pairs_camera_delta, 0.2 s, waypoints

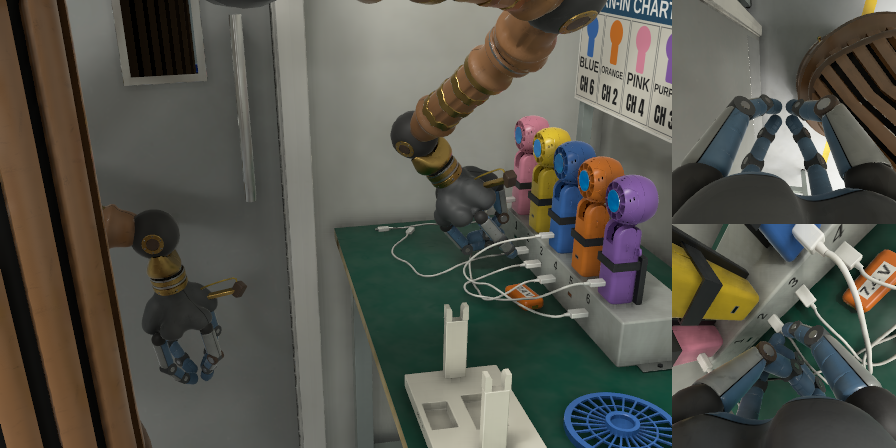R 311 43 1296, 63 69 36, -77 62 16, 0, tips 0 35 115, 13 -4 182, -1 -7 140, -6 -5 178. L -249 263 1270, 16 87 46, 82 14 -56, 16, tips 0 18 179, 18 0 178, 0 -18 179, -17 0 178. Base. Camera 1386, -4 -92 -38

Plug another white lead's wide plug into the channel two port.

R: position x=+2 y=+0 z=-1 rotation rx=+0.0 ry=+0.2 rz=-0.2 thumb thumb_x=+0 thumb_y=-1 thumb_z=+5 index index_x=-1 index_y=+9 index_z=-2 middle middle_x=+1 middle_y=-6 middle_z=-10 ring ring_x=-7 ring_y=+10 ring_z=+2 | L: position x=+0 y=+0 z=+0 rotation rx=+0.1 ry=+0.0 rz=+0.0 grip=-1 thumb thumb_x=+0 thumb_y=+0 thumb_z=+0 index index_x=+0 index_y=+0 index_z=+0 middle middle_x=+0 middle_y=+0 middle_z=+0 ring ring_x=+0 ring_y=+0 ring_z=+0 | base forward=+0 left=+0 turn_left=+0.0
